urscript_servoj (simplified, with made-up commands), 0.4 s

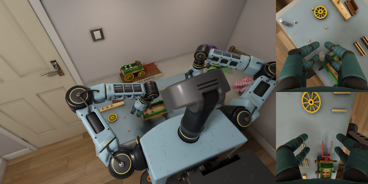R joints 132 71 -119 118 -74 94 42, 402 -301 985, 0 0 -100, -100 -3 0, 64, tips 19 -40 131, 19 41 131, -19 40 131, -19 -40 131. L joints 118 25 -104 126 -83 96 60, 360 104 959, 26 34 -90, 80 -59 0, 10, tips 19 13 131, 19 -13 131, -19 -14 132, -19 14 131. Torso joints 625. Base. Camera -100 190 1629, 66 -16 -74, -33 -94 -8
right: servoj([2.3086, 1.2478, -2.0846, 2.0516, -1.2872, 1.6425, 0.7287])
right: rq_move(108)
right: set_thumb([0.019, -0.040, 0.131])
right: set_index([0.019, 0.041, 0.131])
right: set_middle([-0.019, 0.040, 0.131])
right: set_ring([-0.019, -0.040, 0.131])
left: servoj([2.0678, 0.4339, -1.8140, 2.2032, -1.4417, 1.6776, 1.0479])
left: rq_move(232)
left: set_thumb([0.019, 0.013, 0.131])
left: set_index([0.019, -0.013, 0.131])
left: set_middle([-0.019, -0.014, 0.132])
left: set_ring([-0.019, 0.014, 0.131])
set_torso([0.625])
set_base([0.000, 0.000, 0.0000])

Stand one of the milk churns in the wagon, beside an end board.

right: servoj([2.3064, 1.2487, -2.0863, 2.0515, -1.2895, 1.6397, 0.7275])
right: set_thumb([0.019, -0.041, 0.131])
right: set_ring([-0.019, -0.041, 0.131])
left: servoj([2.0591, 0.3567, -1.7630, 2.1158, -1.5441, 1.5954, 0.6665])
left: set_middle([-0.019, -0.008, 0.129])
left: set_ring([-0.019, 0.008, 0.129])
set_torso([0.626])
set_base([0.000, 0.000, 0.0001])
